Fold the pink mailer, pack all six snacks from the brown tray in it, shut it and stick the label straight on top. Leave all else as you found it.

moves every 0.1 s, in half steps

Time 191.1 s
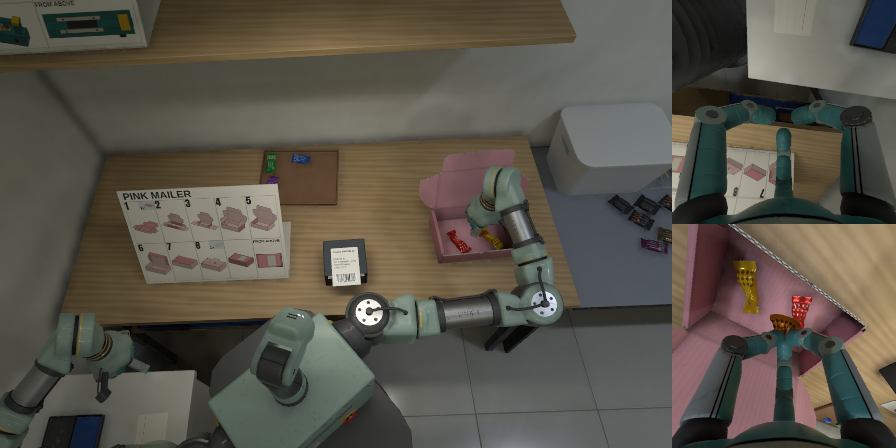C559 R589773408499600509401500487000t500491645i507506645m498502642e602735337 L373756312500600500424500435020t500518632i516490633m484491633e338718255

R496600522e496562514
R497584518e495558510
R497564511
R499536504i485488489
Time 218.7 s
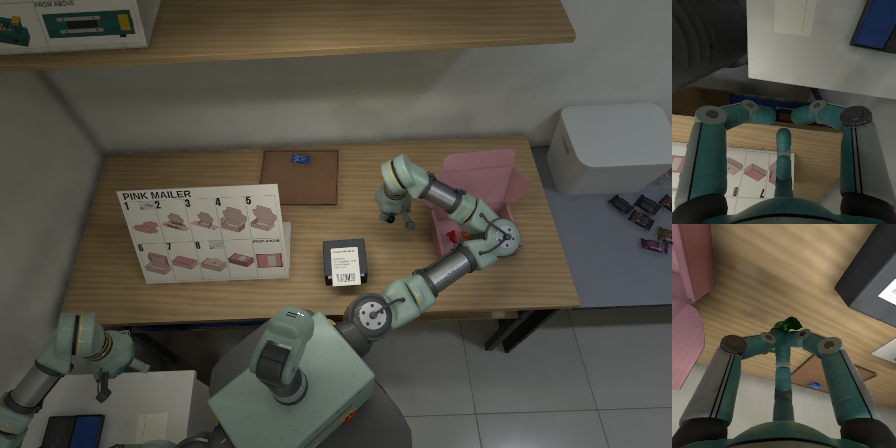C559 R532764415497599516400496507000t500491644i506505644m495501643e590735376 L373756312500600500424500435020t500518632i516490633m484491633e338717255

R660490436492480494500
R663496460492482494500
R667500479494482495500
R670500495494480495500
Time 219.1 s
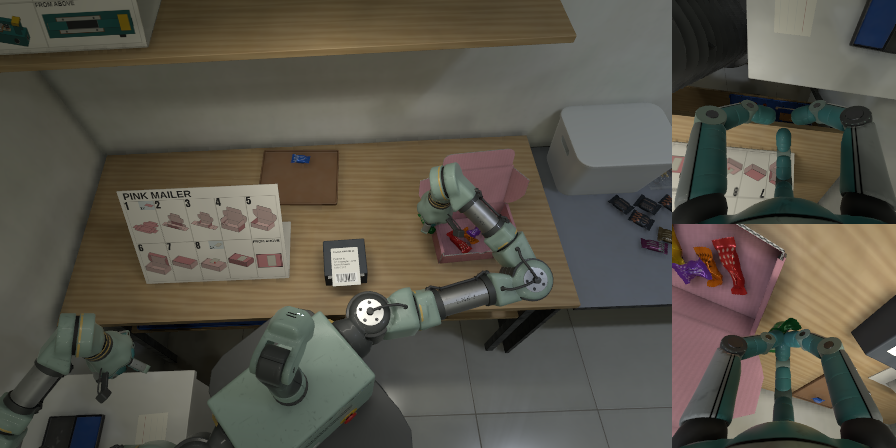C559 R559764407498599512400498496000t500491644i505505644m495501643e600732349 L373756312500600500424500435020t500518632i516490633m484491633e338717255

R670498502494480495500t500511495e512462417
R630496501496486495500e505468448
R575496500t500511494i487491490e501482477
Rm514494491e500492494
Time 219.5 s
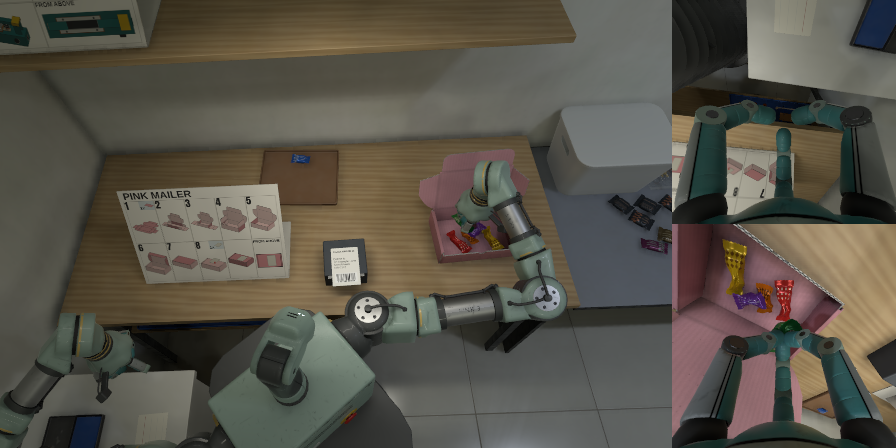C559 R582764407498600509401499487000t500492645i505505644m495501643e602727338 L373756312500600500424500435020t500518632i516490633m484491633e338717255

Rt500511494i486490490
hold
hold
hold
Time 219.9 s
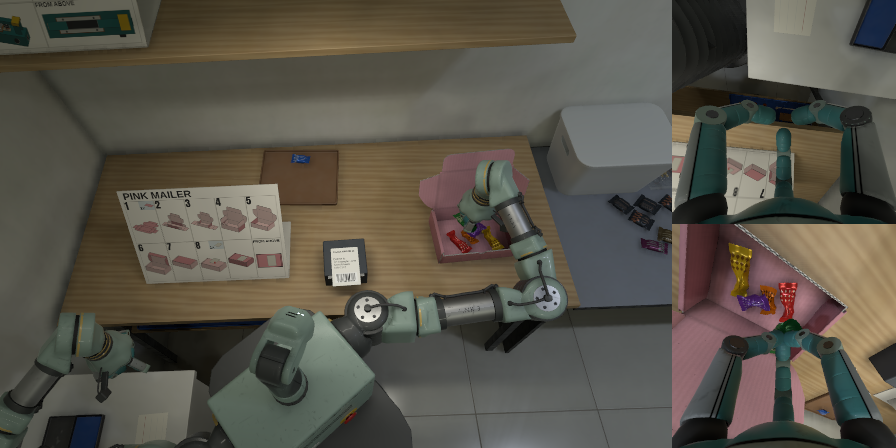C559 R583764407499600509401500487000t500492645i505504644m495501643e602727338 L373756312500600500424500435020t500518632i516490633m484491633e338717255

hold
R497498497
hold
hold
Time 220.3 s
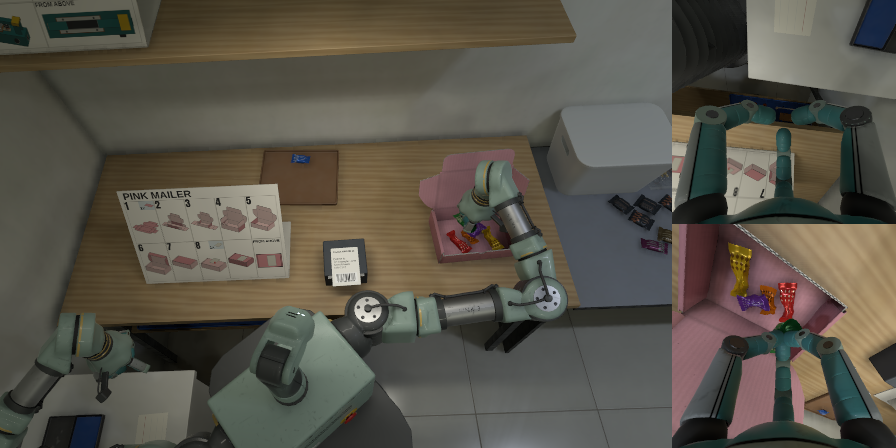C559 R582764407499600509401500487000t500492645i505504644m495501643e602727338 L373756312500600500424500435020t500518632i516490633m484491633e338717255

hold
R499496498
hold
hold
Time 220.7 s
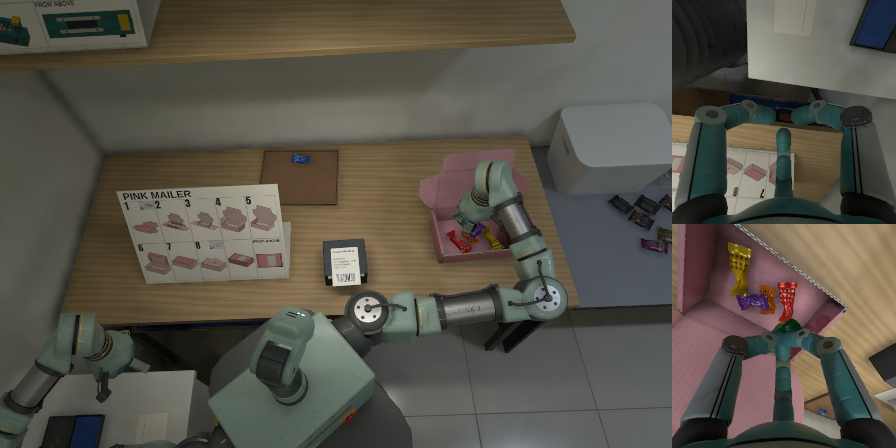C559 R582764407499600509401500487000t500492645i506504644m495501643e602727338 L373756312500600500424500435020t500518632i516490633m484491633e338717255

hold
hold
hold
hold
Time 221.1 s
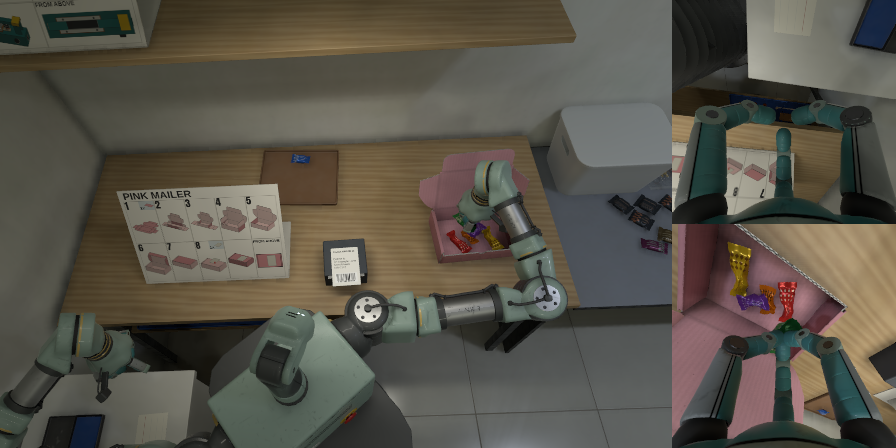C559 R582764407499600509401500487000t500492645i506504644m495501643e602727338 L373756312500600500424500435020t500518632i516490633m484491633e338717255

hold
R492542500
R485586505498500501500e502558506 Le501500502
R480612508e499574511
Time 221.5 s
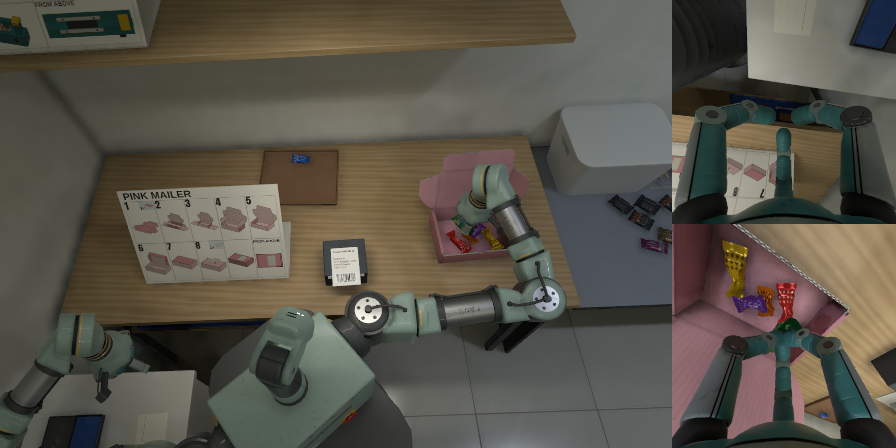C559 R581769408499600509401500487000t500492645i506504644m495501643e602730338 L373756312500600500424500435020t500518632i516490633m484491633e338717255

R480608510
R484588509
R485566507
R490538503
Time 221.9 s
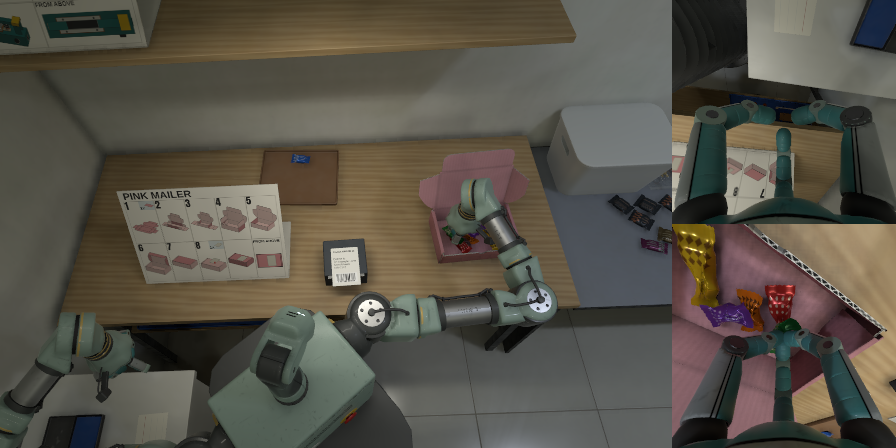C559 R578786410499600508401500487000t500492645i506504644m495501643e601740340 L373756312500600500424500435020t500518632i516490633m484491633e338717255

hold
R499506498t500511494
hold
hold
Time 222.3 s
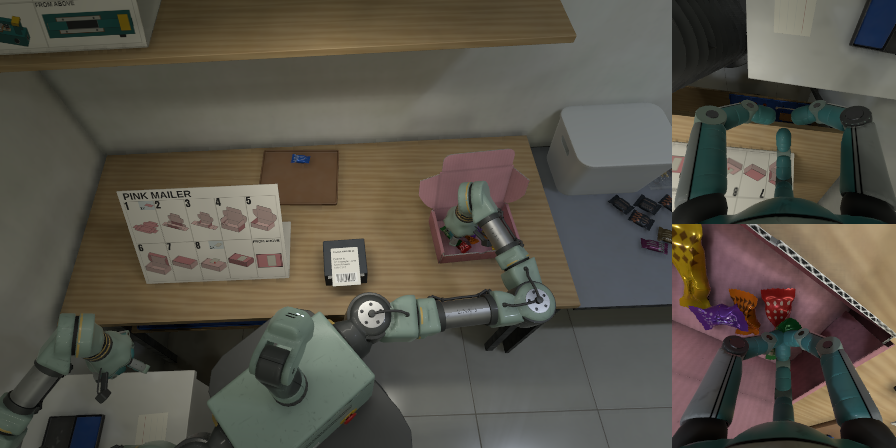C559 R578788410499600508401500487000t500492645i506503644m495501643e601741340 L373756312500600500424500435020t500518632i516490633m484491633e338717255

hold
hold
hold
hold
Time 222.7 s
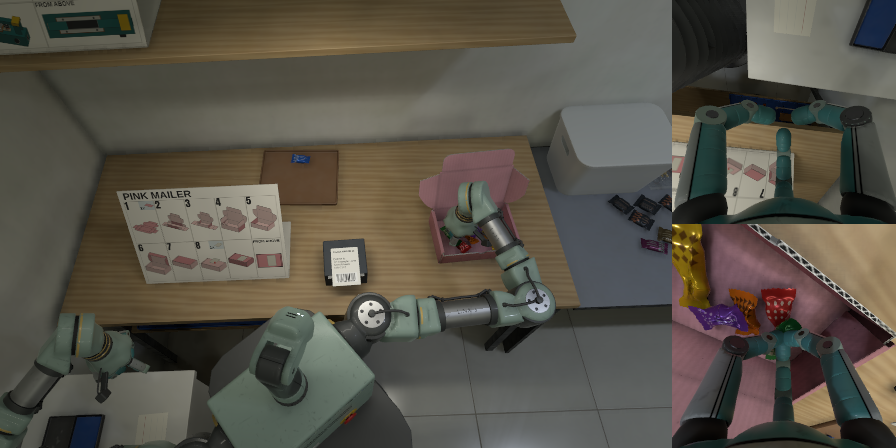C559 R578788410499600508401500487000t500492645i506503644m495501643e601741340 L373756312500600500424500435020t500518632i516490633m484491633e338717255

hold
hold
hold
R501498497t500507495i490494492m510495493
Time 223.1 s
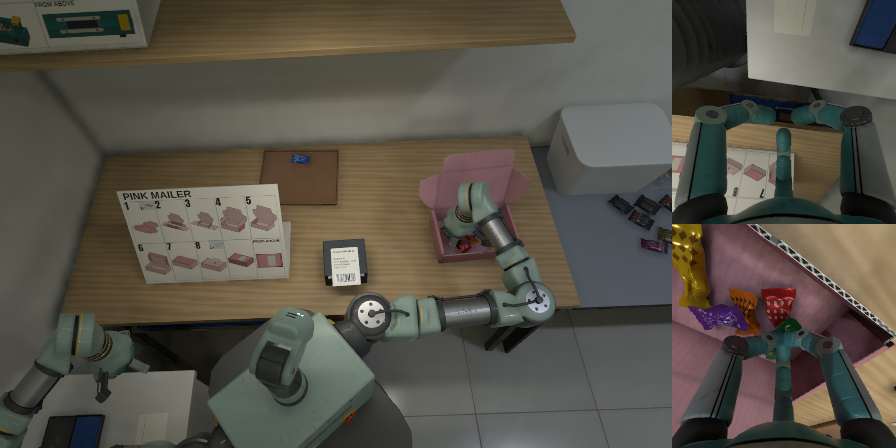C559 R578788410499600508401500487000t500492645i506503644m495502643e601741340 L373756312500600500424500435020t500518632i516490633m484491633e338717255

R501494497t500491500i505503499m495505500
R501480497t500476502i524514502m476515503
R501464496t500471503i529517503m470519504
R498440494t500471501i528515502m469519503
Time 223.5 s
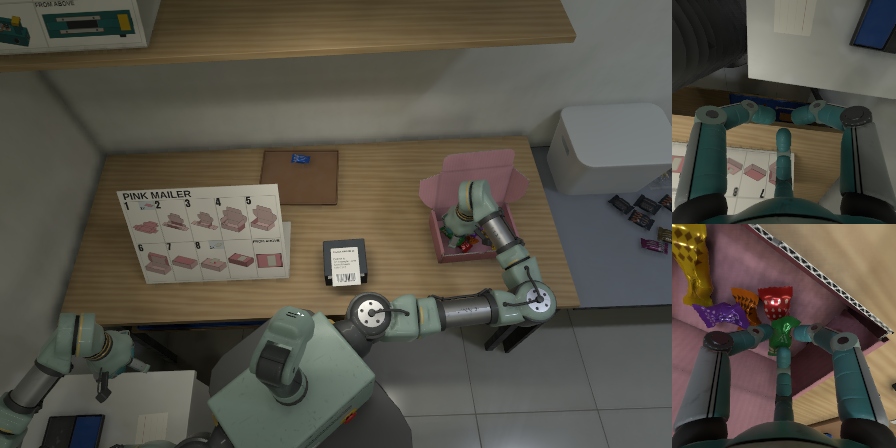C559 R578786410499600508401500487038t500471647i523514646m478512646e601740340 L373756312500600500424500435020t500518632i516490633m484491633e338717255

R496422489t500486500i514508500m483511500e503464501
R489406478t500496500i505502500m495503500e502456499
R475402466m501499500e501456497 Le500500500
R432420471501508502500i499499500e498470520
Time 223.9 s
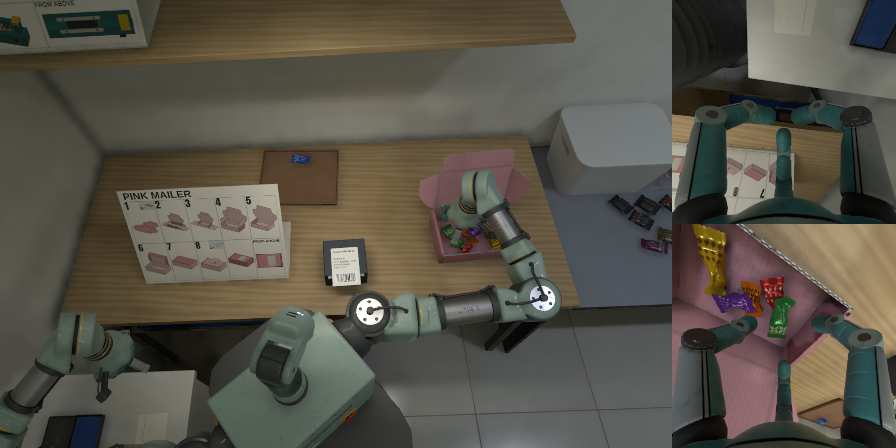C559 R576772407499600508401500487069t500458647i537521646m463522646e602733340 L373756312500600500424500435020t500518632i516490633m484491633e338717255

R388450483501514502500e491494559
R349474501501520502500i499500500e482510604
R335486516501522502500e469514635
R336492532501524504500e452512655 Le500500500
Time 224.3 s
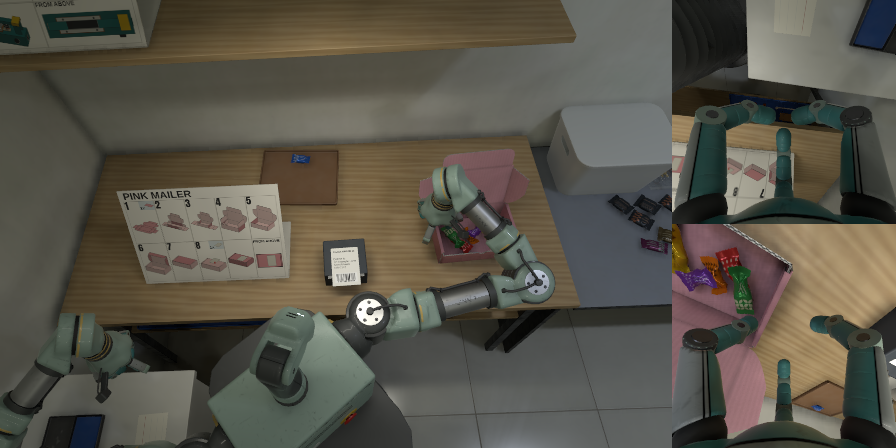C559 R555766406499600509400500497068t500459647i536521646m464521646e599733353 L373756312500600500424500435020t500518632i516490633m484491633e338717255

R343496547501524504500e437504662
R351500565501524504500e423494662
R357504578501524504500e410486654
R359504586501524504500
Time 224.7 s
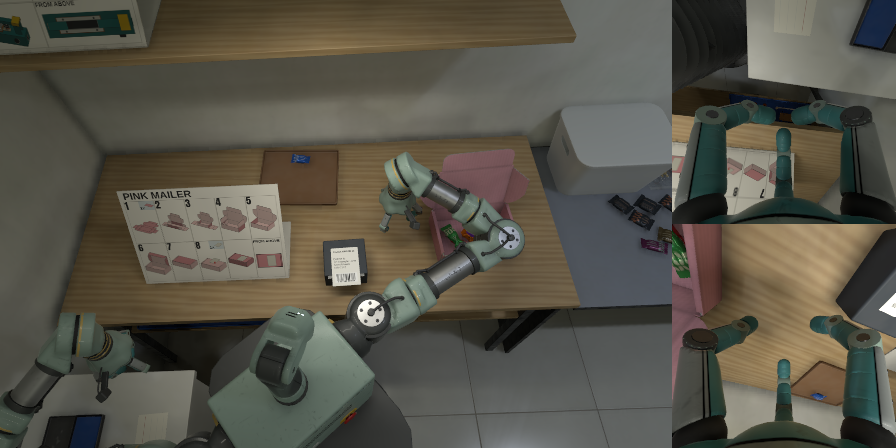C559 R529766417499600510401498511068t500459647i536521646m464521646e587733380 L373756312500600500424500435020t500518632i516490633m484491633e338717255

R358504588501522504500
R358506588501522504500
R357508586504522505500e378480605
R359510586504524505500e373488596
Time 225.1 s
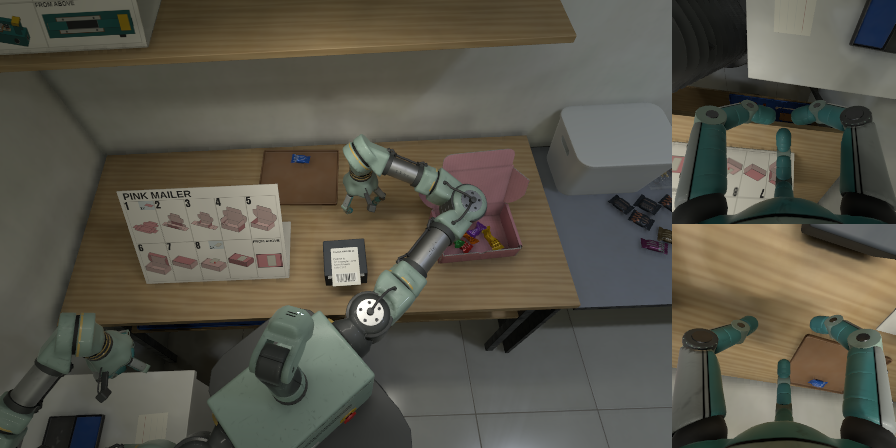C559 R505767432499600510403497524067t500459647i536521646m464521646e568730401 L373756312500600500424500435020t500518632i516490633m484491633e338717254

R364508586504524505500e369492585
R367508590503524503500e362498576
R370508593503522503500e361496564
R379512603503522503500
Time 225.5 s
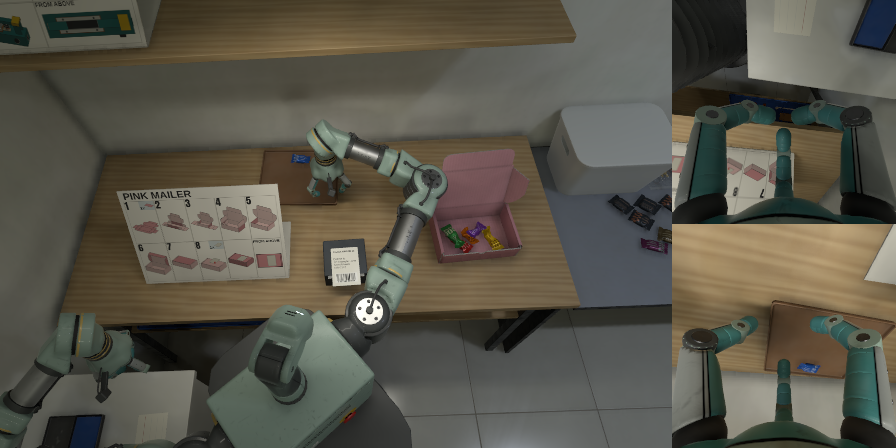C559 R482769447499599511407495537067t500459647i536521646m464521646e546728414 L373756312500600500424500435020t500518632i516490633m484491633e338717254

R393520615503520503500
R414526627503518503500
R434532632503516503500
R453532624503514503500
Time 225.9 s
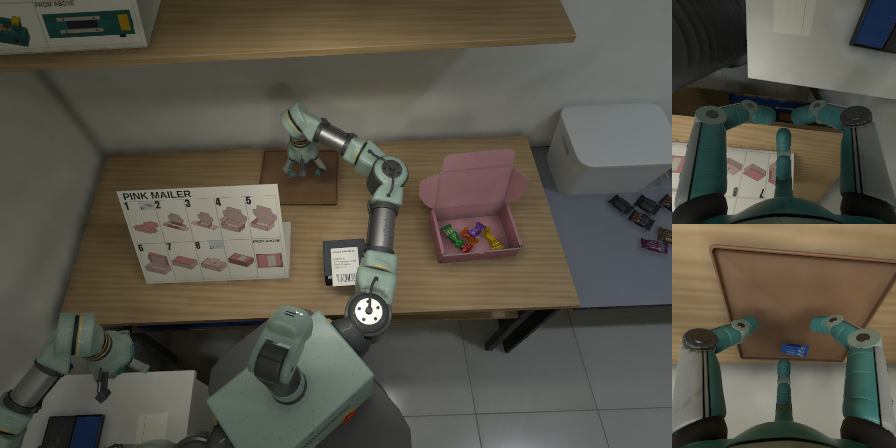C559 R466774467498599511412493547067t500459647i536521646m464521646e523729420 L373756312500600500424500435020t500518632i516490633m484491633e338717254

R465528609505510503500
R475520587504508501500
R488510554
hold
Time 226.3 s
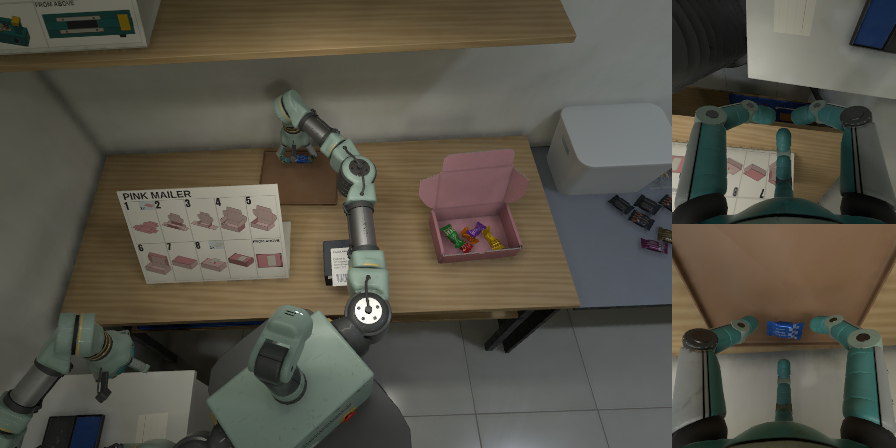C559 R460778483498599512415493552067t500459647i536521646m464521646e505729421 L373756312500600500424500435020t500518632i516490633m484491633e338717254

hold
hold
hold
hold
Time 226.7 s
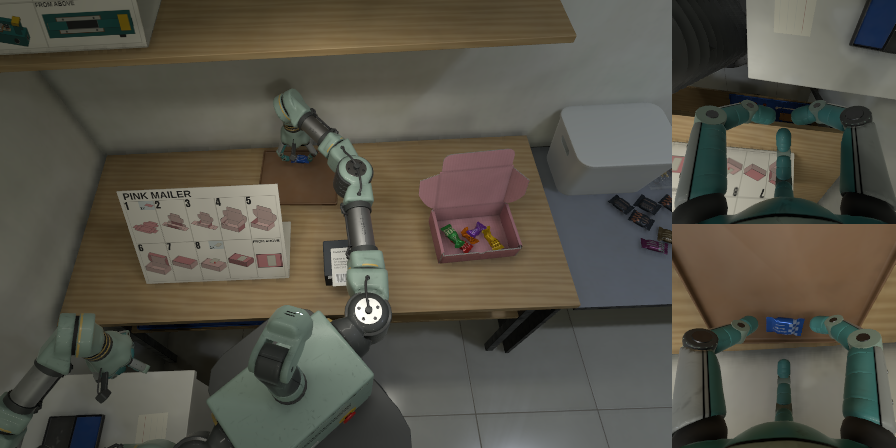C559 R460778484498599513415492552067t500459647i536521646m464521646e504729421 L373756312500600500424500435020t500518632i516490633m484491633e338717254

hold
hold
R503496497
hold
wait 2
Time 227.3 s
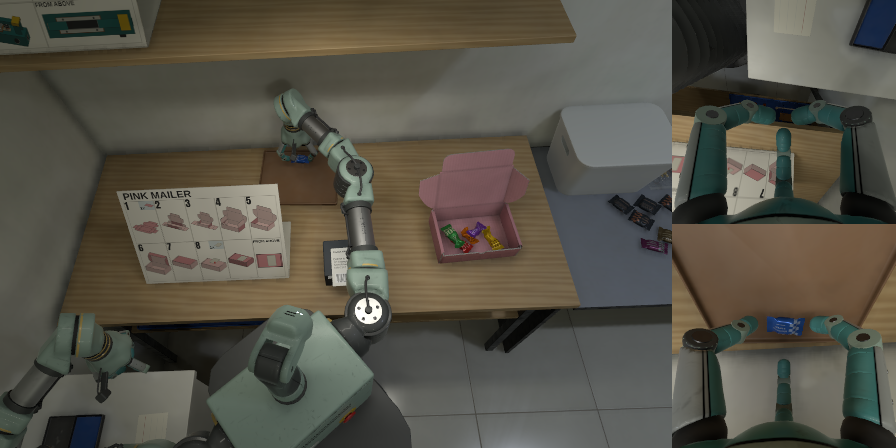C559 R460778484498599513415492552067t500459647i536521646m464521646e504729421 L373756312500600500424500435020t500518632i516490633m484491633e338717254

R499532503496508501500t500503500i498499500m502499500
R494562508494514500500t500505500i496498500m504498500
R494576508t500501500i499499500m501499500
R495564506t500505499i494496499m506497499
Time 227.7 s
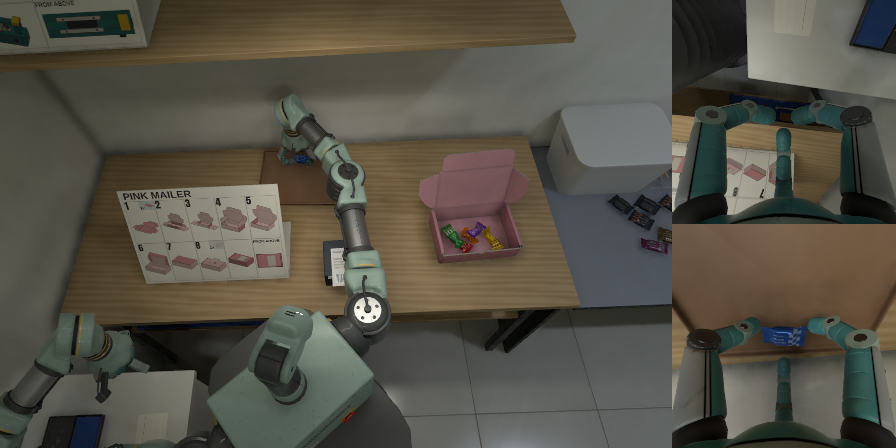C559 R459787486499600510418494557062t500462647i533519646m466520647e499732421 L373756312500600500424500435020t500518632i516490633m484491633e338717254

R501538502t500501500i498499500m502499500
Rt500506499i494496499m507496499
Rt500499500i501501500m500500501
Rt500499500
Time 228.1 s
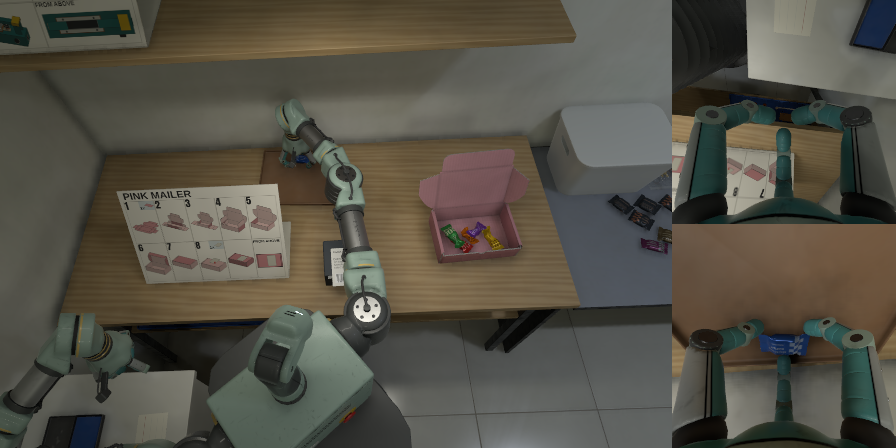C559 R460791486499599510418494557054t500465646i530517646m470517646e498735420 L373756312500600500424500435020t500518632i516490633m484491633e338717254

hold
Ri501501501
R501496496500502500500t500508501i493496501m508495500
Rt500511500i491494500m511494499
R499496496t500512500i490494500m511493500
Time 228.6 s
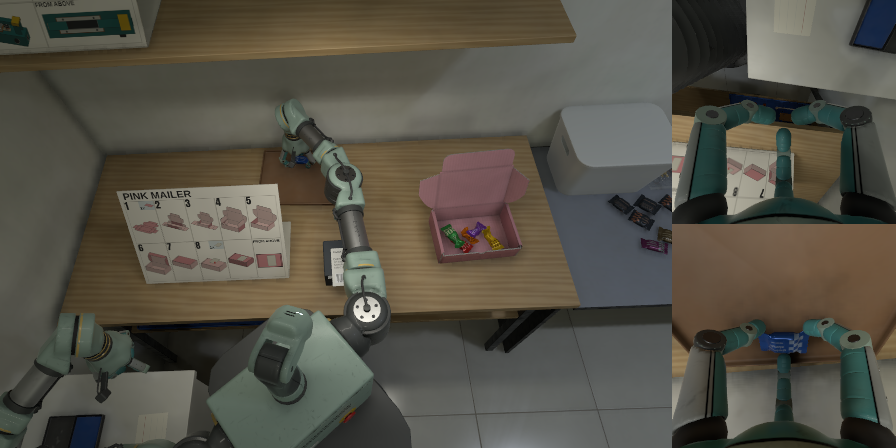C559 R459791486499600510418494558045t500470647i527516647m474515647e498735420 L373756312500600500424500435020t500518632i516490633m484491633e338717254

Rt500513500i489494500m511493500
Rt500512500i489494500m511493500
Rt500512500i489494500m511493499
R501498496t500508499i494497499m503498498
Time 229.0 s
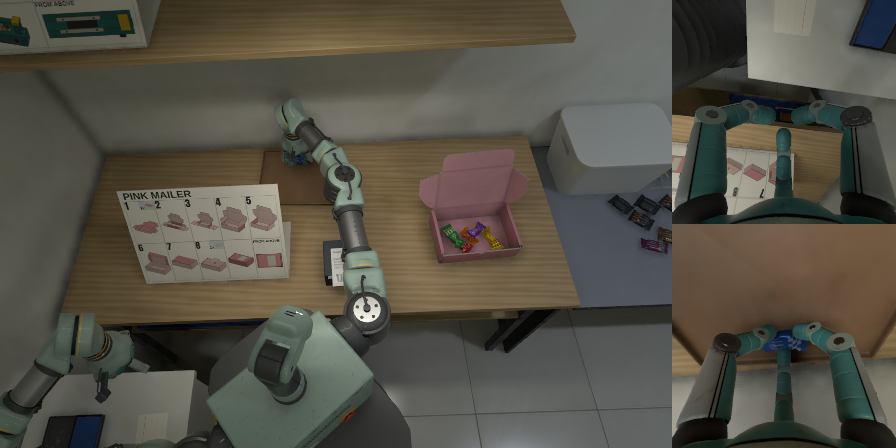C559 R459791486499600510419494558023t500482648i517509648m482511649e497735420 L373756312500600500424500435020t500518632i516490633m484491633e338717254

Rt500506499i493497499
R501500496t500508496i490495495m514492494
Rt500513493i483491490m522487489
Rt500517490i479489486m527485485
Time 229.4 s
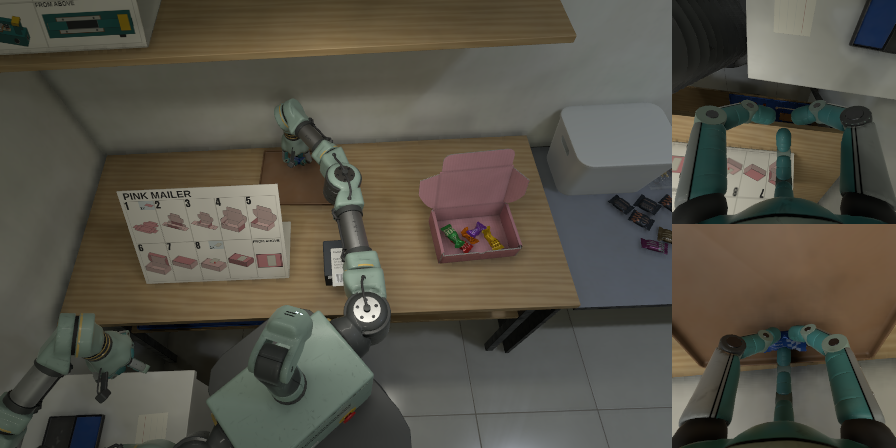C559 R459791486499600510419494558014t500488646i513506646m485509647e497735420 L373756312500600500424500435020t500518632i516490633m484491633e338717254

Rt500515492i481490488m523487486
Rt500511494m519489488
Ri487494492
hold
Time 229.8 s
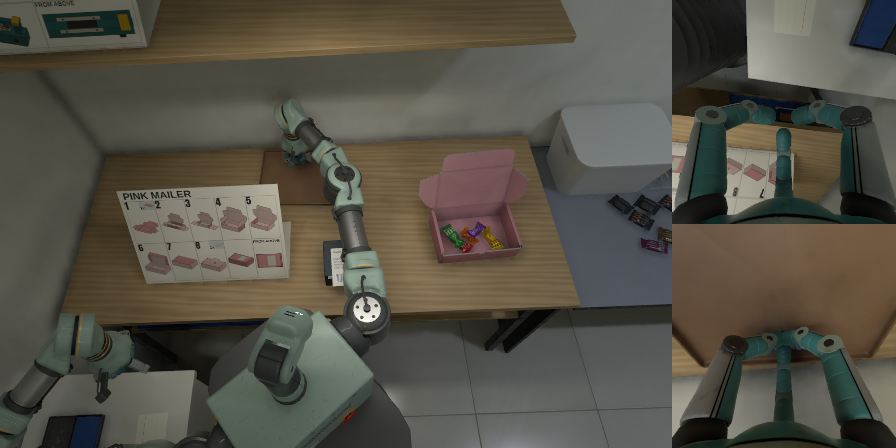C559 R459791486499599510419494558002t500493644i506501642m489506645e497735420 L373756312500600500424500435020t500518632i516490633m484491633e338717254

R503502497
R504504499
R503502497
hold
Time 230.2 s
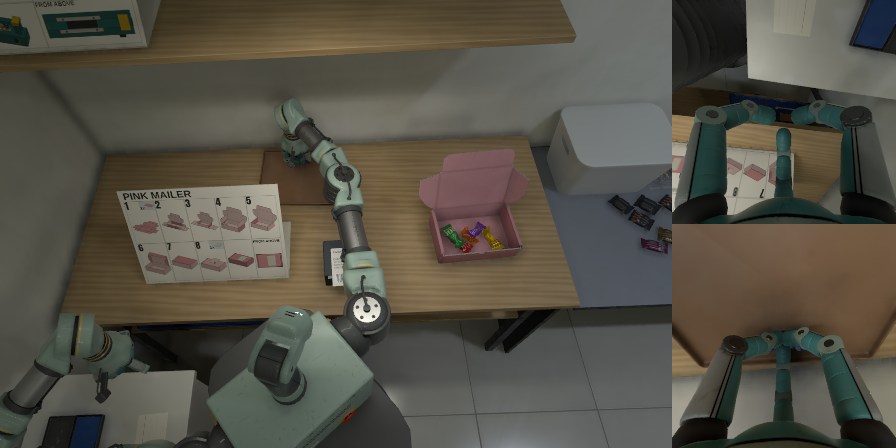C559 R459791486499599510419494558002t500492644i506502642m489505645e497735420 L373756312500600500424500435020t500518632i516490633m484491633e338717254

hold
hold
hold
R509476489
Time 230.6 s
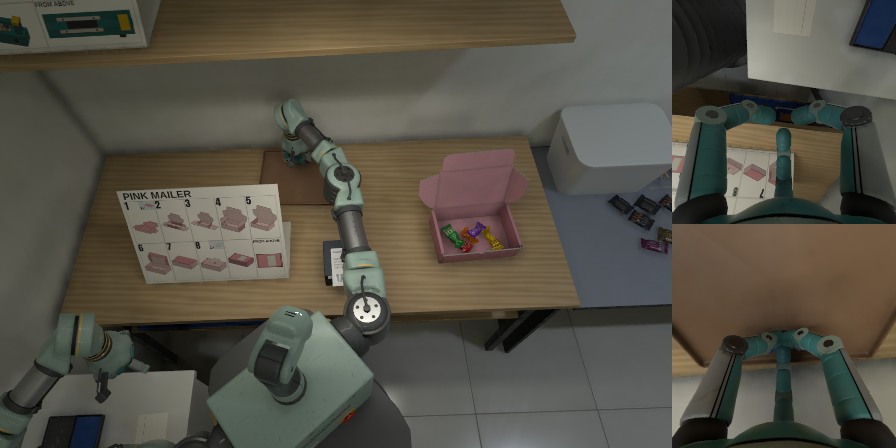C559 R459791486499599510419494558001t500492644i505501642m490505645e497735420 L373756312500600500424500435020t500518632i516490633m484491633e338717254

R514452479
R523424459500498500500
R530410436500494500500t500511494m517491490
R537414411500490500500
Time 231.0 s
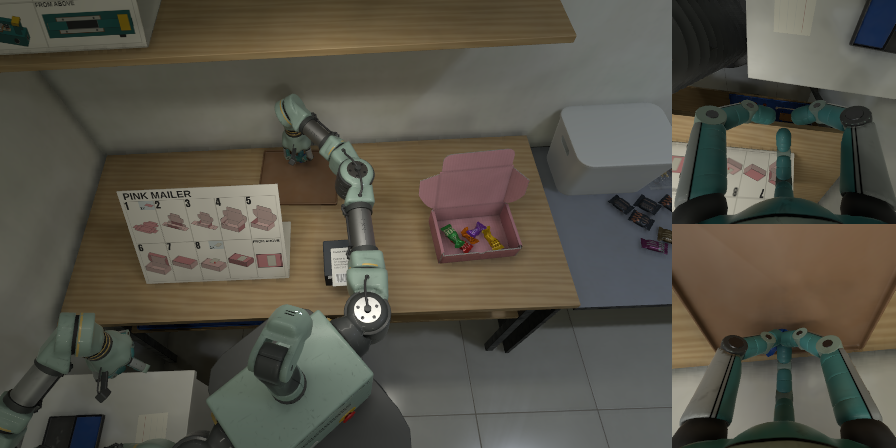C559 R462781481499599510418494557000t500491645i505500642m492505644e508731421 L373756312500600500424500435020t500518632i516490633m484491633e338717254

R545430390500484500500t500512493
R556450376499480498500
R572464367497476497500
R588474366497474497500
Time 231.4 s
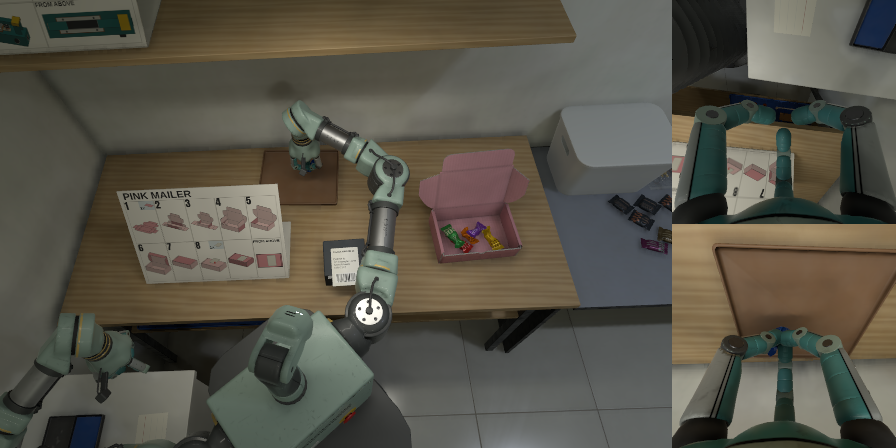C559 R470771463499599511412494548000t500491645i505500642m493506644e529728419 L373756312500600500424500435020t500518632i516490633m484491633e338717254

R607478372497476497500
R621480383497478499500
R631480394497480499500
R635482402497480499500
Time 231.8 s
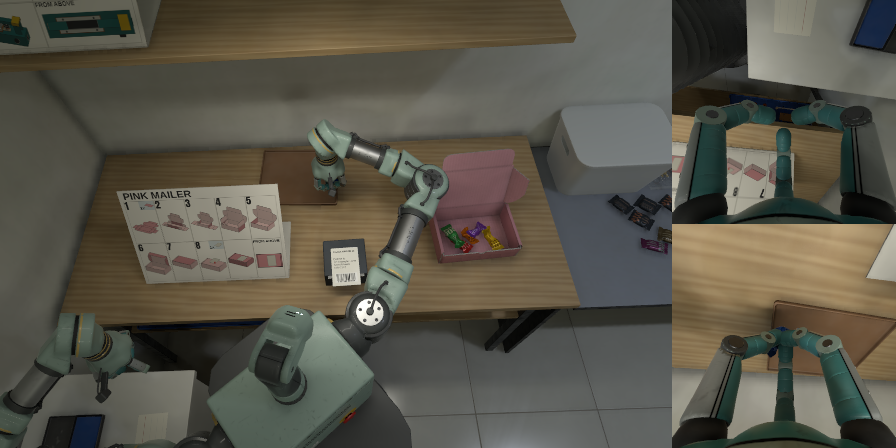C559 R489768443499599511407495536000t500490645i505500642m494506644e553728411 L373756312500600500424500435020t500518632i516490633m484491633e338717254

R638484405497480497500
R637486403497480497500
R638486405497480497500
R639486407497480499500
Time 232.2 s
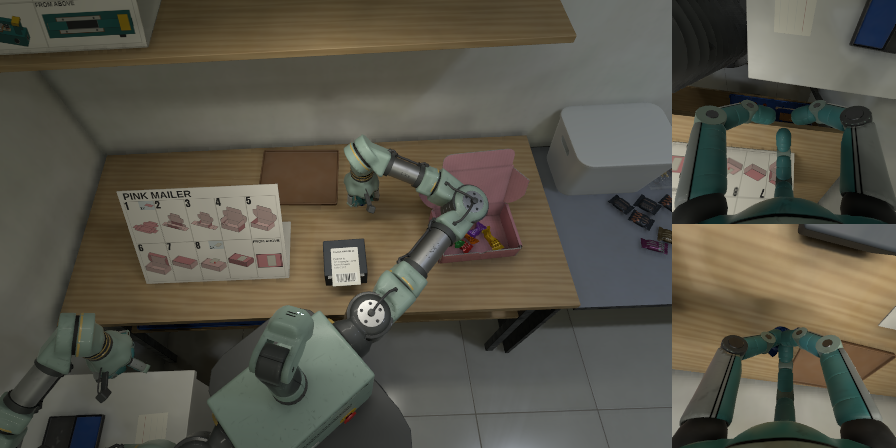C559 R512766427499599510403496525000t500491645i505500642m494506644e574730396 L373756312500600500424500435020t500518632i516490633m484491633e338717254

R641488408499482498500
R642490412499482498500
R644492418499482496500
R649494428497480497500
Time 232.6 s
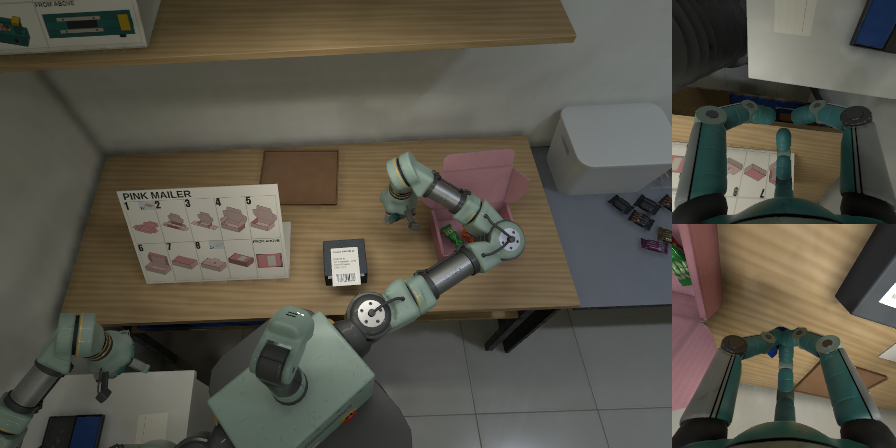C559 R536765413498599510401497515000t500491645i505500642m495506643e591734373 L373756312500600500424500435020t500518632i516490633m484491633e338717254

R658498449499480496500
R664500468499480496500
R665504486499482496500
R665506497499482498500
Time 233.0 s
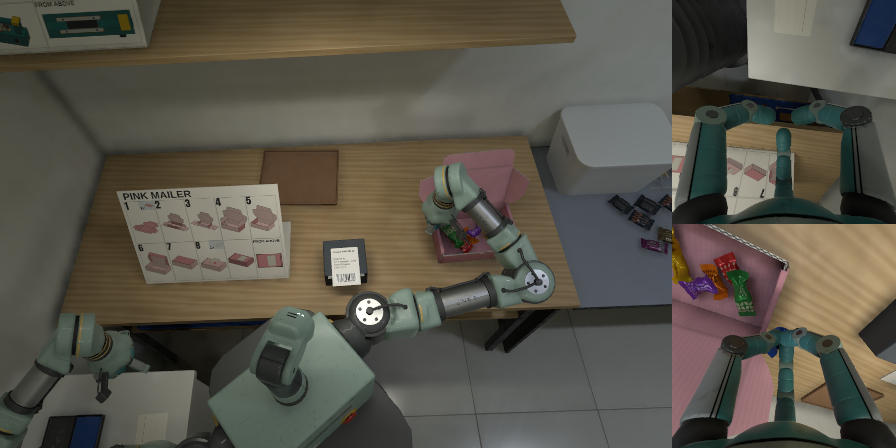C559 R562765406498600509400498503000t500491645i505500642m495506643e601732348 L373756312500600500424500435020t500518632i516490633m484491633e338717255

R667508505501482497500e510478424
R669510506501480497500e505476442
R671512505501480496500e502478460
R651512501501482496500e501480475
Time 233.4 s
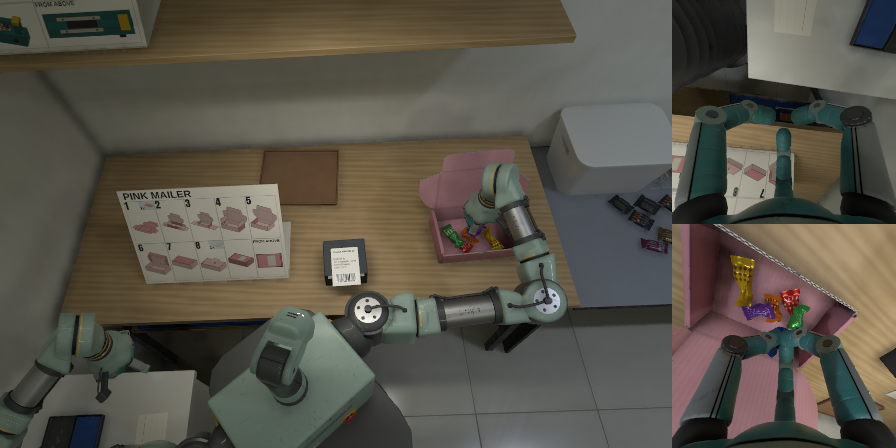C559 R590767408498600508400498492000t500491645i505500642m495506643e602728336 L373756312500600500424500435020t500518632i516490633m484491633e338717255

R601508500
hold
hold
hold
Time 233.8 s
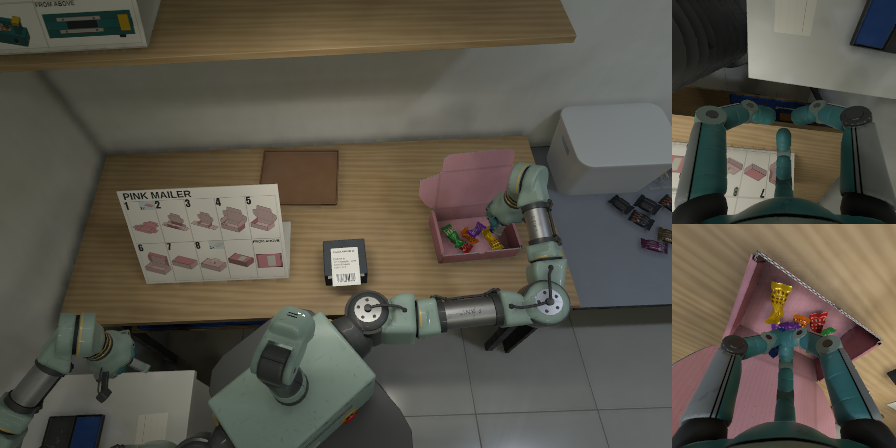C559 R603768408498600508401499488000t500491645i505500642m495506644e602726335 L373756312500600500424500435020t500518632i516490633m484491633e338717255

hold
hold
hold
Ri488496493
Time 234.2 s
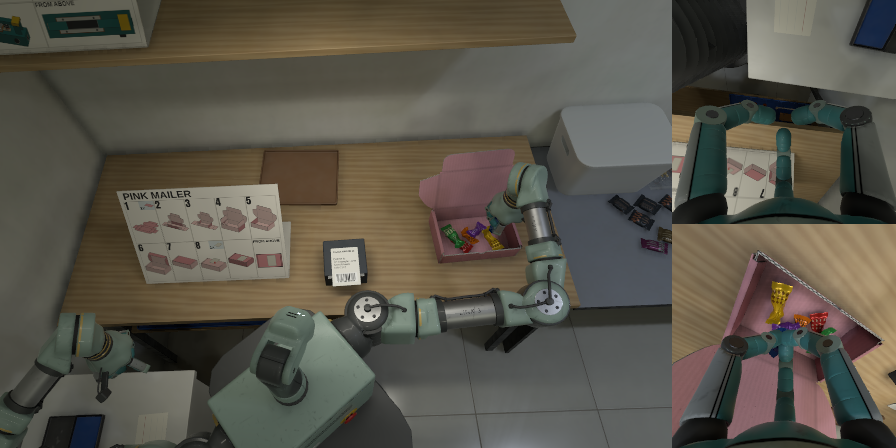C559 R603769408499600509401500488000t500491645i506500642m496505643e602726335 L373756312500600500424500435020t500518632i516490633m484491633e338717255

R497496499
hold
hold
hold
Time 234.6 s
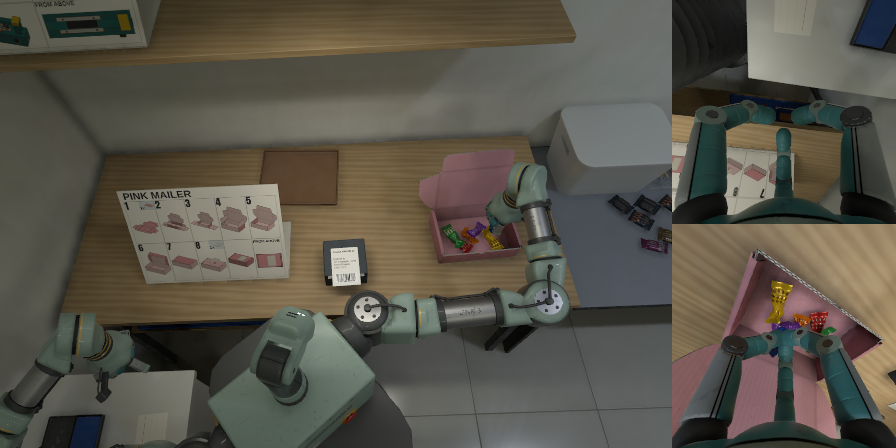C559 R603768408499600509401500488000t500492645i506500643m496505643e602726335 L373756312500600500424500435020t500518632i516490633m484491633e338717255

hold
hold
Rt500511494
hold
